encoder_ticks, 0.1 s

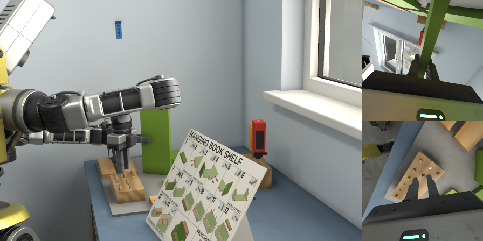R joints 110 62 -120 127 -90 75 -26, 342 -237 87, -1 0 -100, 100 -2 -1, 22. L joints 58 -3 -73 52 -25 31 77, 518 -237 141, 13 -99 1, 99 13 0, 18. Torso joints 355. Base. Camera -1061 -1140 613, 88 43 -22, 43 -90 -3
3296,2751,682,3496,1028,2896,1752,22,2713,2009,1219,2639,1766,2401,2929,18,355,0,0,2048

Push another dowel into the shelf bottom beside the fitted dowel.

3274,2746,675,3489,1007,2879,1755,22,2712,2008,1219,2637,1766,2402,2929,0,355,0,0,2048
